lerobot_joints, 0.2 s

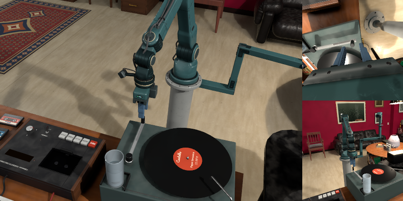R joints 9 19 109 0 51 76, 405 -67 247, 0 0 -100, -100 -8 0, 40. Camera 1144 178 925, -75 -22 -63, -32 95 5
{"j1.pos": 9.5, "j2.pos": 19.0, "j3.pos": 109.4, "j4.pos": -0.2, "j5.pos": 51.4, "j6.pos": 76.2, "grip.pos": 36}

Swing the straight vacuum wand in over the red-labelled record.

{"j1.pos": 9.3, "j2.pos": 19.8, "j3.pos": 109.9, "j4.pos": -0.2, "j5.pos": 50.1, "j6.pos": 76.3, "grip.pos": 33}
